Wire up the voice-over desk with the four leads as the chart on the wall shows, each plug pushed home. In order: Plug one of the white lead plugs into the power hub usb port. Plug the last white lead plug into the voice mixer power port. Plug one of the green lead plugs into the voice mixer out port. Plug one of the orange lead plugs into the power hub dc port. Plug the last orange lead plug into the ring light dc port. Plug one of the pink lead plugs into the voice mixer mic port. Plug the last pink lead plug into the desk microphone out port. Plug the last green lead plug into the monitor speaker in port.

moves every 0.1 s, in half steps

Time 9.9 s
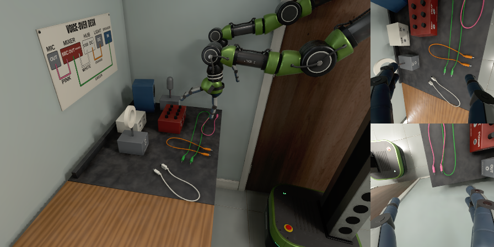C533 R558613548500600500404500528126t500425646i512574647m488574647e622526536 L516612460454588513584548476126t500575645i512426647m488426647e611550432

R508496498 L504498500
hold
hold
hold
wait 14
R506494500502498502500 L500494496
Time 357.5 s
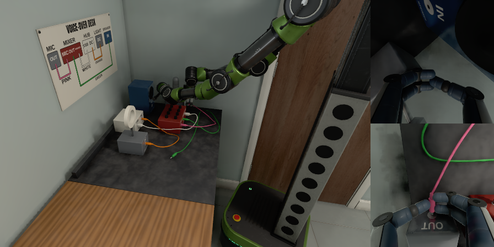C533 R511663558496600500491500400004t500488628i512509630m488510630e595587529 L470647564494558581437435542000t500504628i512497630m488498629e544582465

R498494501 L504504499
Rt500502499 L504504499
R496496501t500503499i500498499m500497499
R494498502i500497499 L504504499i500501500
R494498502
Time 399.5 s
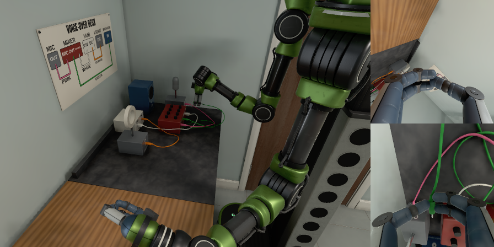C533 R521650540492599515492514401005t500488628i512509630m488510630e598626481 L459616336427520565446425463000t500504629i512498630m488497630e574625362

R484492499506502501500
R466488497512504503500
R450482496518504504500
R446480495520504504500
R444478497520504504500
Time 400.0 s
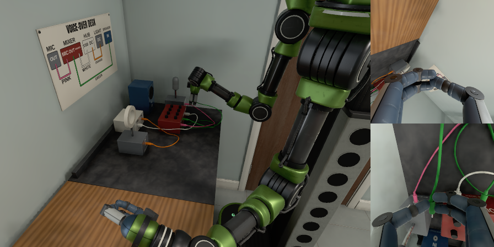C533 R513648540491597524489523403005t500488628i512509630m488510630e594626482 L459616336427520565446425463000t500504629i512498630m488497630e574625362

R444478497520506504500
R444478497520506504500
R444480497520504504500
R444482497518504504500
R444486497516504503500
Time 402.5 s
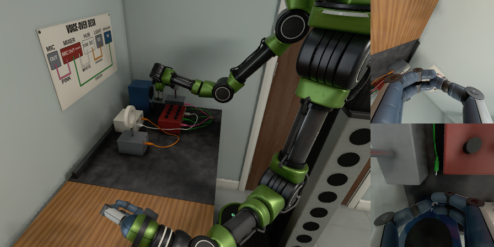C533 R465649549492598518487517402000t500491627i512507629m488507629e550608495 L459616336427520565446425463000t500504629i512498630m488497630e574625363

Ri500498499m500498499
Rt500500502i500498501m500499501
Rt500502503m500498502
Rt500502502
Ri500501501m500501501
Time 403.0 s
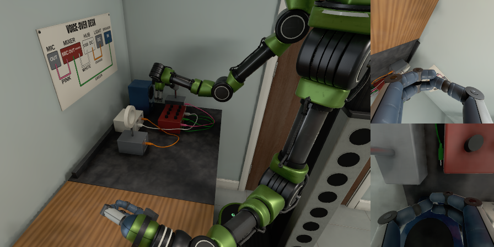C533 R465649549492598517487516402000t500493629i512505630m488505631e549607496 L459616336427520565446425463000t500504629i512498630m488497630e574625363

Rt500502499i500498500m500498499
Rt500503497i500496498m500496498
Rt500504497i500495498
hold
hold
Ri500498499
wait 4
R513482489508500501500
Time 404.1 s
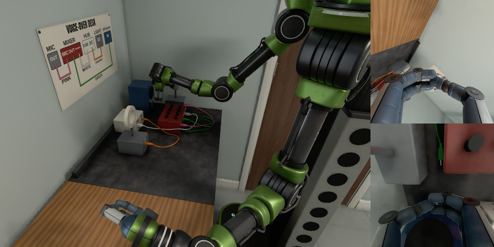C533 R465649549492598517487516402000t500494628i512502630m488503630e549607496 L459616336427520565446425463000t500504629i512498630m488497630e574625363

R526464478518500502500
R541450469524500502500
R549448466528500502500
R559452465526502502500
R569458466526502502500
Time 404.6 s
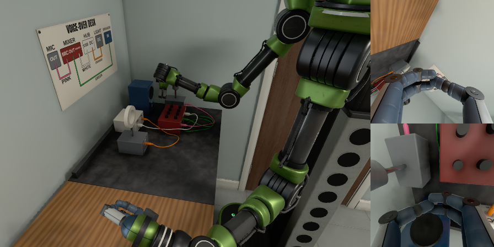C533 R473640543491594532487531406000t500494628i512502630m488503630e557613490 L459616336427520565446425463000t500504629i512498630m488497630e574625363

R579466469522504502500
R589470473516504501500
R598476480506504501500
R605480487496502500500
R611484491488500497500
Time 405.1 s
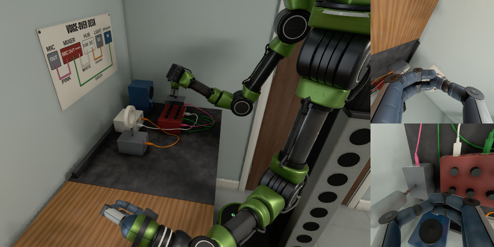C533 R490635538490592539485537408000t500494628i512502630m488503630e571620485 L459616336427520565446425463000t500504629i512498630m488497630e574625363

R613486496484498497500
R616490500476498496500
R620492502470498495500
R624496505464498493500
R628496507460498493500
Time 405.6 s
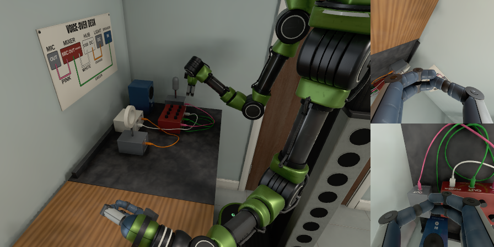C533 R513634538492597522487521403000t500494628i512502630m488503630e586624484 L459616336427520565446425463000t500504629i512498630m488497630e574625362

R630498509458498492500
R626498509460498493500
R594498506470498493500
hold
hold
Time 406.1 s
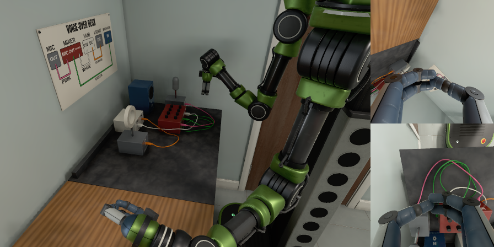C533 R532634538495600501489501401000t500494628i512502630m488503630e595626484 L460615336427520565446425463000t500504629i512498630m488497630e574625362

hold
hold
hold
hold
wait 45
R496528502496502500500
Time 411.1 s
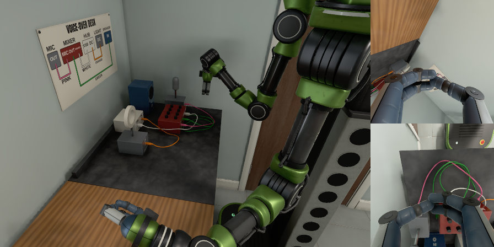C533 R532634538496600501489500401000t500494628i512502630m488503630e594626484 L459616336427520565446425463000t500504629i512498630m488497630e574625362

R492554503494504499500t500501499i500500499m500499499
R486578503492506497500t500497500i500505500m500505500
R484586501492506497500t500496502i500506501m500506501
R484590501492506497500t500492501i500510501m500510501
R484590503492506499500t500495501i500505501m500505501
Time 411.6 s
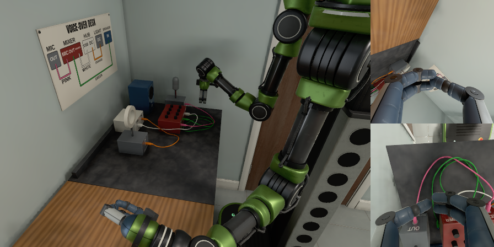C533 R529649538498600496485495401004t500489629i512510630m488510631e596626483 L459616336427520565446425463000t500504629i512498630m488497630e574625362

R484590503492506499500t500493500i500507500m500507500
R486584501492506499500
R490562501i500504500
hold
R500514500
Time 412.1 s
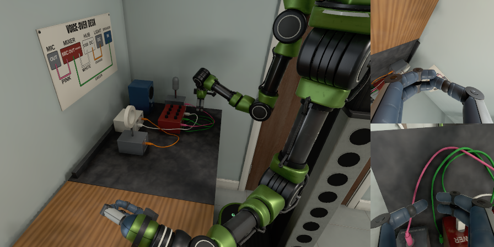C533 R526662539498600492482492402015t500483629i512515630m488515630e596626483 L459616336427520565446425463000t500504629i512498630m488497630e574625362

R502504500500500500500
hold
hold
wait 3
R519496490494518503500
R536496479488536505500
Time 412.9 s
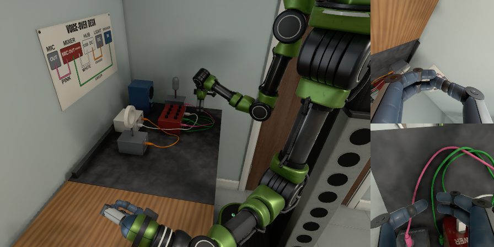C533 R527662538498600491481491402015t500483629i512516630m488515630e596626483 L459616336427520565446425463000t500504629i512498630m488497630e574625362

R553496470483552507500
R559496467481558508500
R563496465479560508500
R559496467479556508500
R542498475486542505500
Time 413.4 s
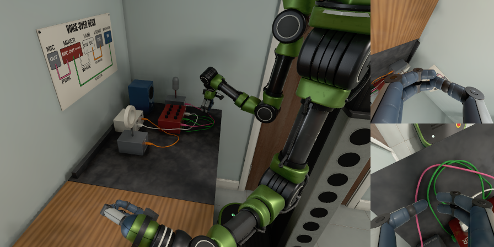C533 R537661532487598482448478417015t500483629i512516630m488515630e603626479 L459615336427520565446425463000t500504629i512498630m488497630e574625362

R525498486
hold
hold
hold
hold
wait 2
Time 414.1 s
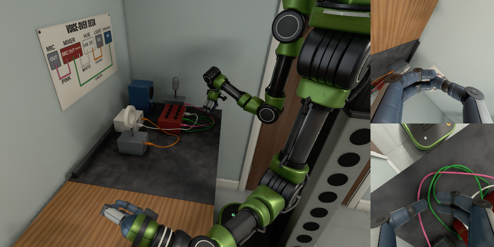C533 R540661530484597480440475424015t500483629i512516630m488515630e605626478 L459615336427520565446425463000t500504629i512498630m488497630e574625362

R507514493500508502500
R511528485500516502500t500502499i500498499m500498499
R514538479500520500500t500502500i500498500m500498500
R514538479500520500500t500502499
R509534485500514500500t500503498i500498499m500498499
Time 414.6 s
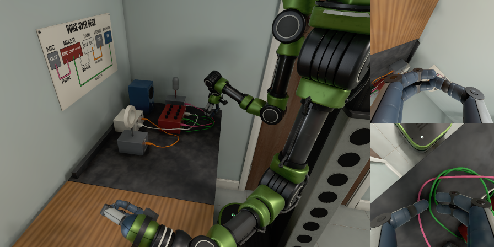C533 R541666527482597482433475430011t500485629i512514630m488514630e608626476 L459615336427520565446425463000t500504629i512498630m488497630e574625362

R507530491t500500501i500499500m500500501
R504526496
R502522500i500500501m500500501
R502514500
hold
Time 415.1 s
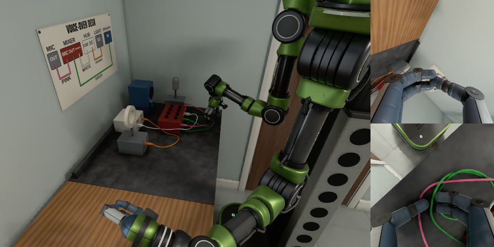C533 R542671526482597482431474432011t500485629i512513631m488513631e609626475 L459616336427520565446425463000t500504629i512498630m488497630e574625362

R502502500
Rt500504500i500496500m500495500
Rt500505500i500495500
Rt500505500i500495500m500495500
Rt500505500i500495500m500494500
Rt500505500i500494500m500494500
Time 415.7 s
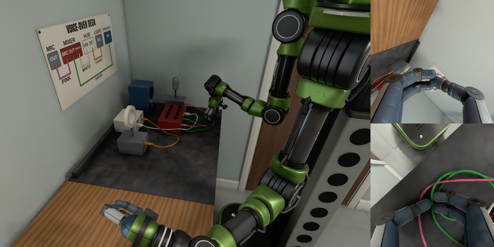C533 R542671526482597482431474432001t500490630i512509631m488508631e609626475 L459616336427520565446425463000t500504629i512498630m488497630e574625362

Rt500505499i500494499m500494499
Rt500501499i500494499m500493499
Ri500493499m500498499
Rt500504498i500497498m500497498
Rt500507496i500496496m500496496
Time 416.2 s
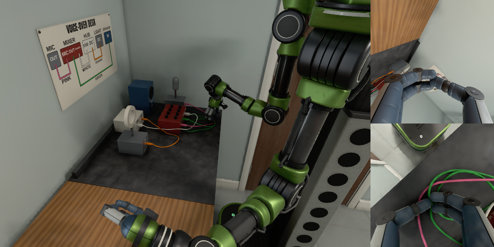C533 R542671526482597482431474432000t500490631i512505632m488505632e609626475 L459616336427520565446425463000t500504629i512498630m488497630e574625362

Rt500509495i500496496m500494496
hold
hold
R502494500
R502488500
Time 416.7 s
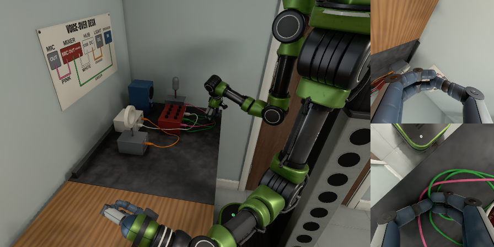C533 R542671526482597482431474432000t500492630i512505631m488505631e609626475 L459616336427520565446425463000t500504629i512498630m488497630e574625362

R502478500
R500474500
R500476500
hold
hold
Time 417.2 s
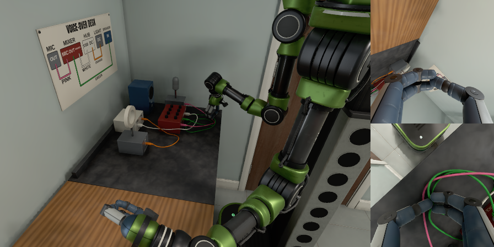C533 R542667526482597482431475432000t500492630i512505631m488505631e609626475 L459616336427520565446425463000t500504629i512498630m488497630e574625362

R502496500
hold
hold
hold
hold
hold
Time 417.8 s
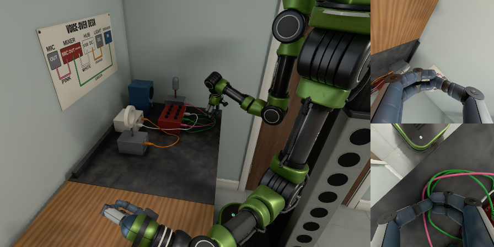C533 R542667526482597482431474432000t500492630i512505631m488505631e609626475 L459616336427520565446425463000t500504629i512498630m488497630e574625362

R516498503498496500500
R531496509498492502500
R545494512498488502500
R549494512498486502500
R551496508498486502500
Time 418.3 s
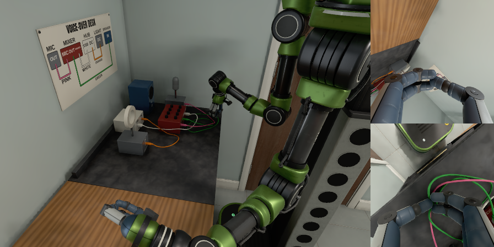C533 R548666528482596480436473428000t500492630i512505631m488505631e611626473 L459615336427520565446425463000t500504629i512498630m488497630e574625362

R551496508498488504500
R552498506496490504500
R552498506496490504500
R554498507496490502500
R554500507496490504500
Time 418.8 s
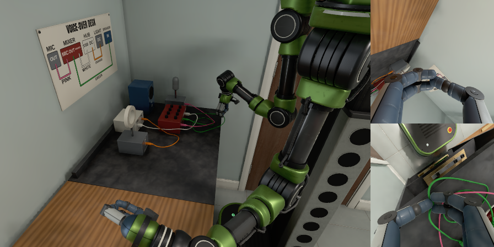C533 R558666529481595476442469425000t500492630i512505631m488505631e614625467 L459616336427520565446425463000t500504629i512498630m488497630e574625362

R553500509496490504500
R553500509496490504500
R552500506496488504500
R552502504496488504500
R552502504494488503500
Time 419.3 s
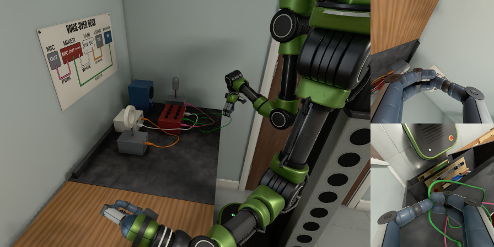C533 R567666530481594472448466422000t500492630i512505631m488505631e615624461 L459616336427520565446425463000t500504629i512498630m488497630e574625362

R552502504496488504500
R552502502496488502500
R552502500498488502500
R554504499498488500500
R554504499500488500500
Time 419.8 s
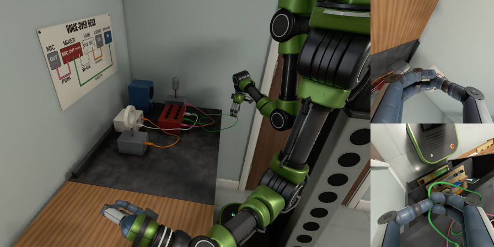C533 R577666530482593467455463419000t500492630i512505631m488505631e614623456 L459616336427520565446425463000t500504629i512498630m488497630e574625362

R552504498500488500500
R550502498500490500500
R536502499500492500500
R522500500
hold
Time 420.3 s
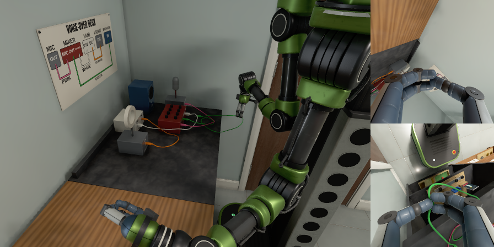C533 R585667529484593466460463416000t500492630i512505631m488505631e612622452 L459616336427520565446425463000t500504629i512498630m488497630e574625362

hold
hold
hold
hold
hold
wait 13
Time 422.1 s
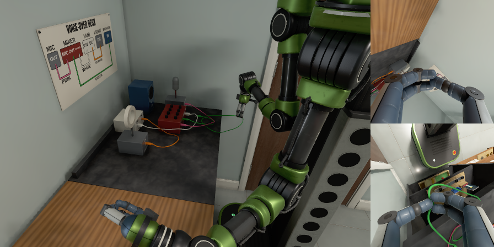C533 R585667529484593466460463416000t500492630i512505631m488505631e612622452 L459616336427520565446425463000t500504629i512498630m488497630e574625362

hold
hold
hold
hold
hold
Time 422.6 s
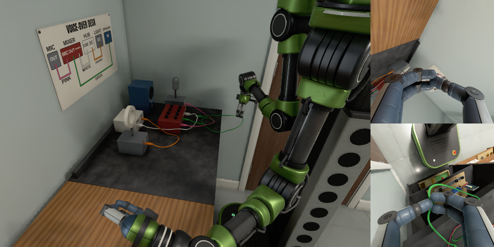C533 R585667529484593466460463416000t500492630i512505631m488505631e612622452 L459616336427520565446425463000t500504629i512498630m488497630e574625362

hold
hold
hold
hold
hold
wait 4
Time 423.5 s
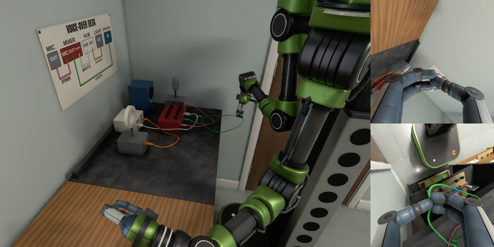C533 R585667529484593466460463416000t500492630i512505631m488505631e612622452 L459616336427520565446425463000t500504629i512498630m488497630e574625362

hold
hold
R501498510502508502500
R500496518503514506500
R500496526503520508500
R498496528505522508500
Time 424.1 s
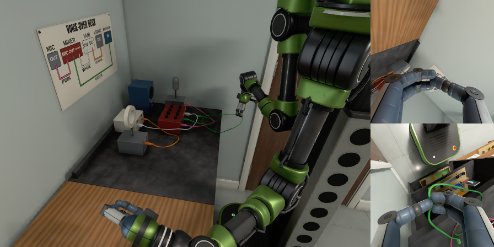C533 R585666532479593469456463419000t500492630i512505631m488505631e611622452 L459616336427520565446425463000t500504629i512498630m488497630e574625362

R498500528505522508500
R494504526505522506500
R494510524505520506500
R492514521506518504500
R495512516506514503500
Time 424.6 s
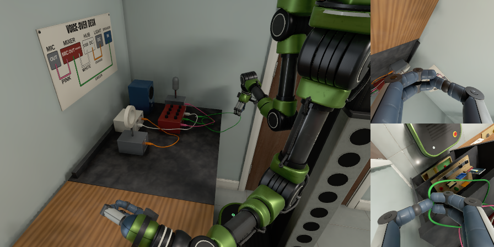C533 R583668537471593476446464424000t500492630i512505631m488505631e609623454 L459616336427520565446425463000t500504629i512498630m488497630e574625362

hold
hold
hold
hold
hold
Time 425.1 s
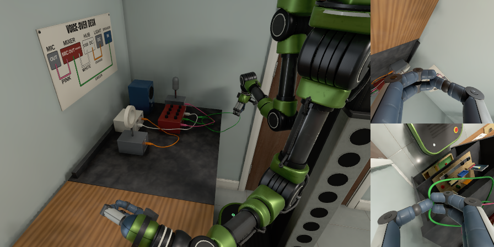C533 R583668537471593478444465425000t500492630i512505631m488505631e610623454 L459616336427520565446425463000t500504629i512498630m488497630e574625362

hold
hold
hold
R502500500500498500500
R503498490496492500500
R502498480494486497500
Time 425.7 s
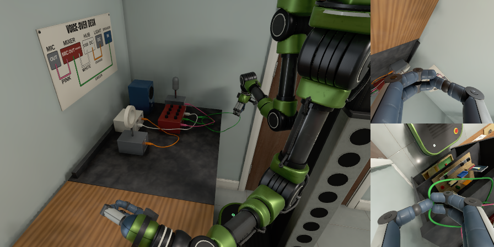C533 R583668537471593477446464424000t500492630i512505631m488505631e610623454 L459616336427520565446425463000t500504629i512498630m488497630e574625362

R502496472492482497500
R503496466492480495500
R501496464490478495500
R501496464490478497500
R497496466488480499500
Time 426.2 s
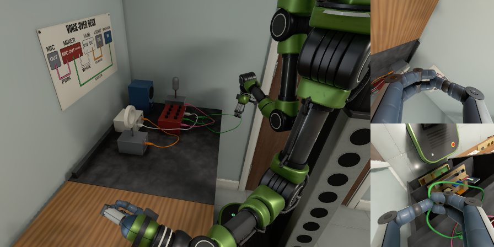C533 R583668530478592468455461419000t500492630i512505631m488505631e611622452 L459616336427520565446425463000t500504629i512498630m488497630e574625362

R495498465488484499500
R491498465488486501500
R491498467488486501500
R494498475
R497500488494494499500
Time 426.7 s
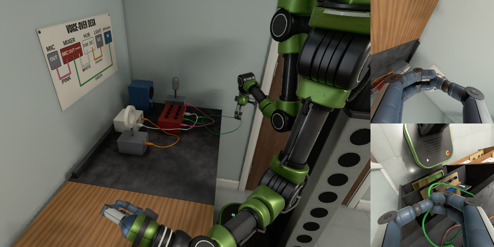C533 R581667524481590460462456419000t500492630i512505631m488505631e613622451 L459616336427520565446425463000t500504629i512498630m488497630e574625362

hold
hold
hold
hold
hold
hold
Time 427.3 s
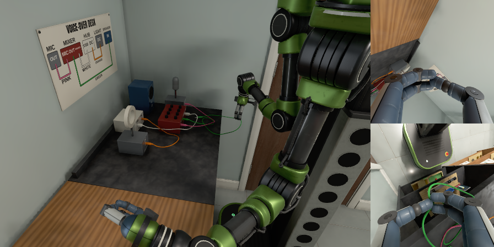C533 R581667523482589459463455419000t500492630i512505631m488505631e613622452 L459616336427520565446425463000t500504629i512498630m488497630e574625362

hold
hold
R501504512504506498500m500495497
R500510524510510497500
R497514534513514493500
R497516538515516493500
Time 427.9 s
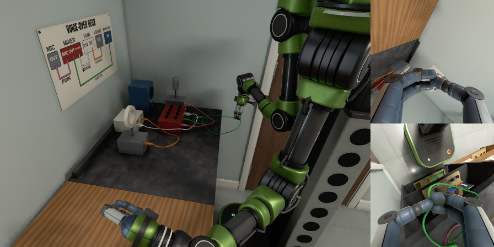C533 R581668526481591463459458419000t500492630i512505631m488505631e613622452 L459616336427520565446425463000t500504629i512498630m488497630e574625362

R497518538515516491500
R499516536515516493500t500505497i500496498
R500512528512512495500t500500498i500501498m500501498
Rt500491500i500511500m500511500
Rt500484500i500517500m500517500
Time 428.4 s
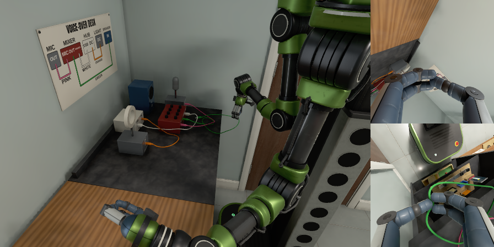C533 R580671532482594472450467420000t500491629i512508630m488507630e613623455 L459616336427520565446425463000t500504629i512498630m488497630e574625362

Rt500484500i500517500m500517500
Rt500490500i500510500
Rt500496500m500505500
hold
hold
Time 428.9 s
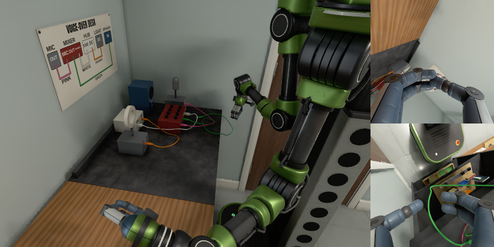C533 R580671533482595473450468420030t500475629i512523631m488523630e613622455 L459616336427520565446425463000t500504629i512498630m488497630e574625362

hold
R502496500
R500484502502500498500
R496468506504500496500
R483456507506498497500t500501500m500499500
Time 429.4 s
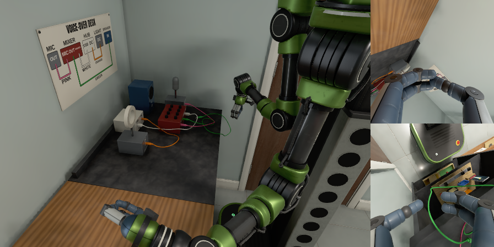C533 R580670533483595474449469420030t500475629i512523631m488523631e613623455 L459616336427520565446425463000t500504629i512498630m488497630e574625362

R469452507506492497500t500500501m500499500
R441452509508484497500t500502499i500498499m500498499
R417456509510476495500t500503500i500497500m500497500
R399458507512468495500t500502499i500499500m500499500
R391462505512464495500t500502500i500498500m500498500
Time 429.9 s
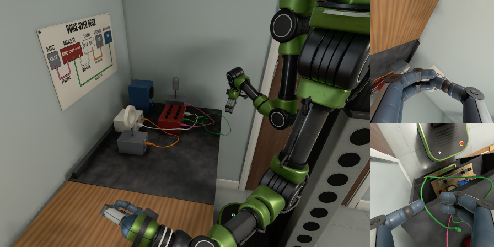C533 R569661535489597478458476413026t500478629i512521630m488521630e614624463 L459616336427520565446425463000t500504629i512498630m488497630e574625362

R390474501510460497500
R390484497508456499500t500499500i500500501m500500501
R392492495506452501500t500502500i500499500m500499500
R392496493506450501500t500500501
R392500493506450501500i500499500
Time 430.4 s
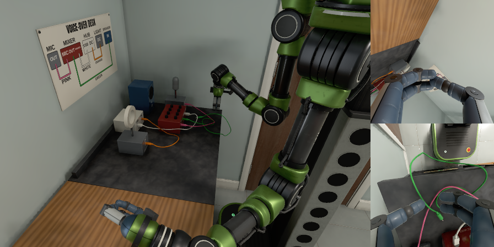C533 R548657535497598482485482403024t500479629i512520631m488520631e609626474 L459616336427520565446425463000t500504629i512498630m488497630e574625362

R392502491506450501500
R394502491506450503500
R400500492506452503500
R428500494504464502500
R458500496
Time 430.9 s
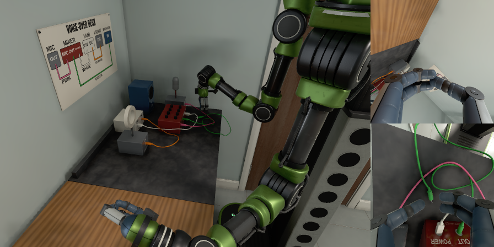C533 R528658534503599486516486402024t500479630i512520631m488520630e599626481 L459616336427520565446425463000t500504629i512498630m488497630e574625362

hold
hold
hold
hold
hold
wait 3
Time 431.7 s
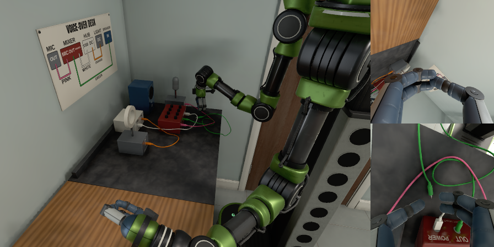C533 R525658534503599486520486403024t500479630i512520631m488520630e598626482 L459616336427520565446425463000t500504629i512498630m488497630e574625362

R498520496506498501500t500502499i500499500m500499500
R495540494512496503500t500504498i500497499m500498499
R493556491514494503500t500502499i500499500m500499500
R495556494514494503500t500503499i500498499m500498499
R496550496510496503500t500500501i500499500m500500501
